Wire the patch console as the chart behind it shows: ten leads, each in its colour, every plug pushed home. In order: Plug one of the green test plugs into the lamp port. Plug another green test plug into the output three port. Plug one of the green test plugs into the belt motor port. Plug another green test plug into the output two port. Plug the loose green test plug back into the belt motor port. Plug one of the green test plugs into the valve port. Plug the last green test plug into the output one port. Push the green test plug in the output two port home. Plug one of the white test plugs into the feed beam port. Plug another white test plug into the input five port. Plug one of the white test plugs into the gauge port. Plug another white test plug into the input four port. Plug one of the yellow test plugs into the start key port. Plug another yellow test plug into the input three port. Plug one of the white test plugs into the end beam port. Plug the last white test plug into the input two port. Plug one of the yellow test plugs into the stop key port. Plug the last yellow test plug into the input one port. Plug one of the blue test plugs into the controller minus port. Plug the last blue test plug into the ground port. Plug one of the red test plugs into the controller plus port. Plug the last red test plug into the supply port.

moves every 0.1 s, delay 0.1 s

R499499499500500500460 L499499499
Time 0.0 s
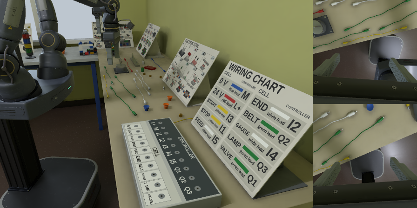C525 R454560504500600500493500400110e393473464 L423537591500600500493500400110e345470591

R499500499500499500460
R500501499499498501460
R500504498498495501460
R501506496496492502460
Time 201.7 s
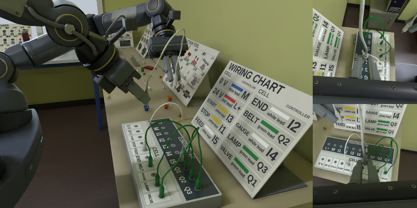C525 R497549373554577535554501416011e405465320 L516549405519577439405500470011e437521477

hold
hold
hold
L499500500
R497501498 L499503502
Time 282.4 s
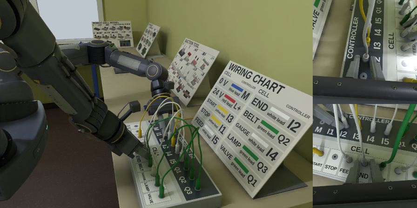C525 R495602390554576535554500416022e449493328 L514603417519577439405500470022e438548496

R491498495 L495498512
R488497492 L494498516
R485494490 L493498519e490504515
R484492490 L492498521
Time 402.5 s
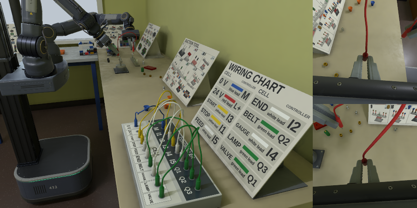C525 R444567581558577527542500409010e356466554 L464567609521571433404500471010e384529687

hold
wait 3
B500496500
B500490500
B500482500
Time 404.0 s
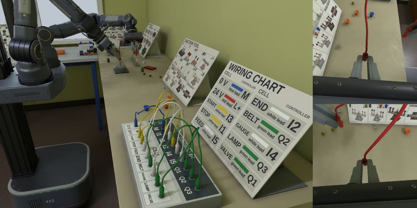C525 R452567551558577527542500409010e364466523 L472568579521571432404500471010e391529656

B499429499
B499427500
R499499499 B499427500
L499499500 B499425500
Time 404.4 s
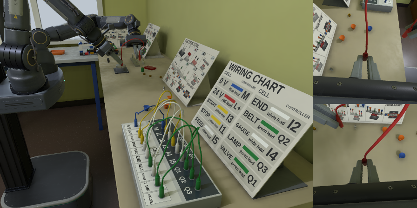C525 R459567522558577527542500409010e371466495 L479568550521571433404500471010e399529628

B499425500
B498425500
B498426499
B499430499
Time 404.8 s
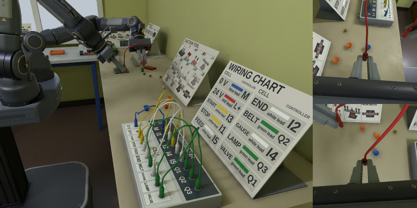C525 R467567488558577527542500409010e380466457 L487568516521571433404500471010e408529590

B499432500
B499436500
B499440500
B499445500
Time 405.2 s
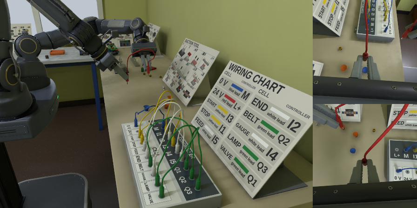C525 R473567465558577527542500409010e385466438 L493568492520571433404500471010e413529570

B499452500
B499457500
B500465499
B500473499
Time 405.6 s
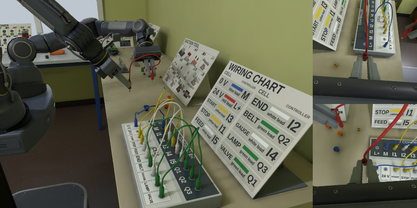C525 R478567444558576527542500409010e390466417 L498567472521571433404500471010e418529550

B500480500
B500487501
hold
hold
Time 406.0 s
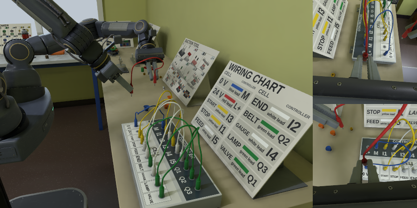C525 R480567435558576527542500409010e392466408 L500567463520571433404500471010e420529541

hold
hold
hold
hold
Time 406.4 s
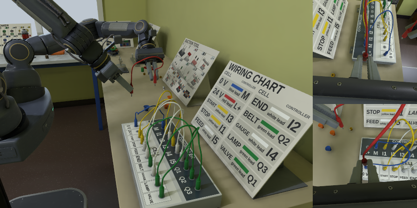C525 R480567435558577527542500409010e392466408 L500567463521571432404500471010e420529541

R498501499 L499502499
R497504497500501500500 L500504497
R495508493e521498461 L500508496
R493511490500502499500 L501510496
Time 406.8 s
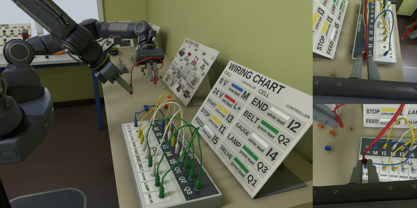C525 R479568435559577526541500409010e396465402 L501569462520571432404500471010e421530540

R494510487501503498500e529504444 L501513494
R494514487500504499500 L501515492499499500500
R495518489500505499500 L500518491
R497520491501505499500 L502520492
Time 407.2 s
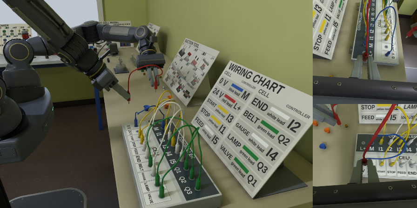C525 R477574430561576524536500407010e406467386 L501575460521570432404500470010e422533540

R498521493501505499500 L502520492
R500523494500506500500 L502518491
R502523497500506500500 L501517490
R503523498500506500500 L502516490500499499500
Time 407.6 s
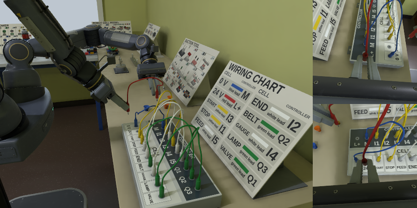C525 R477583427563575519529500404010e417471388 L502583456521570432404500470010e424537538

R504521498500505500500 L502514490
R505518500500504500500 L501511489
R506516501500503500500 L501511489
R506513502500502500500 L502510488
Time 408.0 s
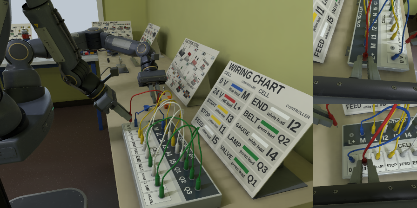C525 R479591427564575515523500403010e425475392 L503589453522570432405500470010e426539536

R507509502 L502510489
R508505502500501500500 L502510490e506511492
R508503502 L502510492
R507502502 L501509493
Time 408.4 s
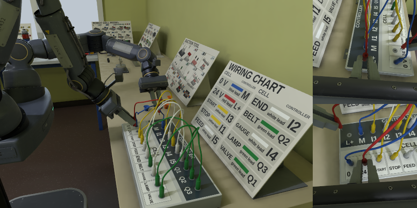C525 R483596428565575513520500402010e430479396 L505594448522570432405500470010e429543532

R504502501 L500506495
L499506496
R500500500 L499505498
L499503499
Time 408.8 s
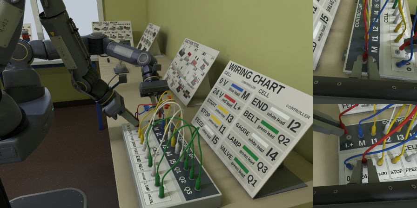C525 R485597428565575513520500402010e431479396 L505597446522570432405501470010e429545531

hold
hold
L499499499
hold
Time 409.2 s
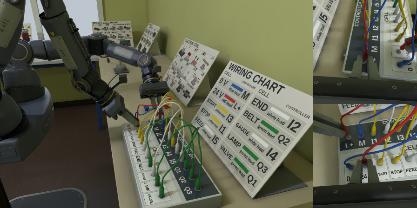C525 R485597428565575513520500402010e432480396 L505598445522570432405501470010e429545531

hold
R499500500
R499500501 L499500500
R499500501 L500501500
R499501501 L500501501
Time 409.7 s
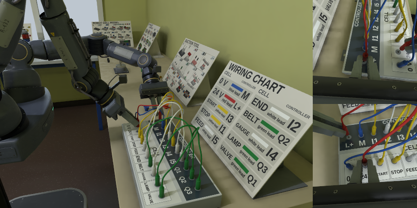C525 R485597428565575513520500402010e432480397 L505598445522570432405501470010e430545531

R499502500 L500501500
R499502500 L500501500
R499502500 L499502499
R499502500 L499502499
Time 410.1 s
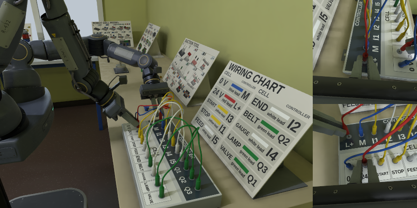C525 R485598429565575513520500402010e433481397 L506599445522570432405501470010e430546530

R499503500 L499503499
R499504500 L499503500
R499503500 L499503500
R499503500 L499503500
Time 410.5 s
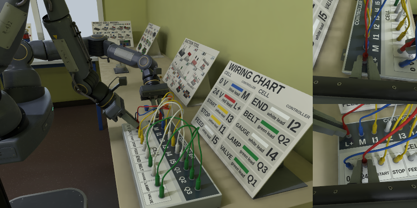C525 R485599429565575513520500402010e434481397 L506600445522570432405501470010e430547530

hold
R500502501
hold
hold
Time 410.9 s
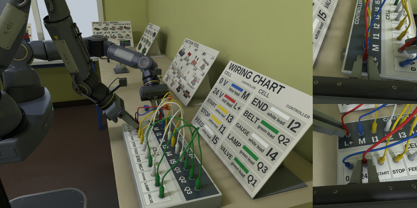C525 R485600428565575513520500402010e434482398 L506600445522570432405501470010e430547530

R499501501 L499502500
R499502501 L499503500
R499503501 L499505500
R499503500 L499505499
R499504500 L499506499
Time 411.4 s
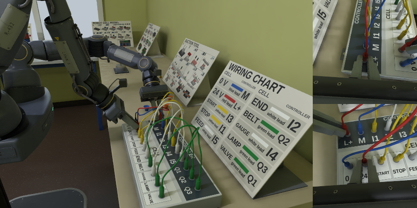C525 R485600428565575513520500402010e435482398 L506601445522570432405501470010e430547530

R499506500 L499508500
R499507500 L499509500
R499508500 L499510500
R499507500 L499509500
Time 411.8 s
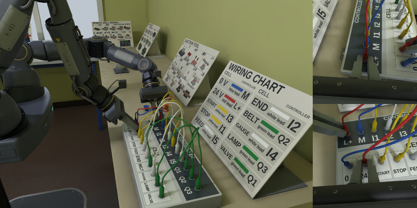C525 R485602428565574513520500402010e437484398 L506603445522569431405501470010e430549530

R499506500 L499509500
hold
hold
L499508500
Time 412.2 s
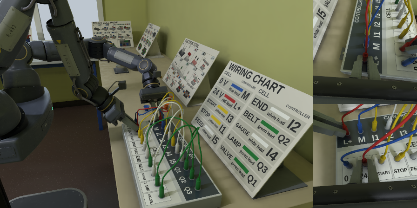C525 R485602428566574513520500402010e437484398 L506603445523568431405501469010e430549530

R499504500 L499507500
R499502501 L499505499
R498500501 L499503499
R498499501 L499501499
L499499499
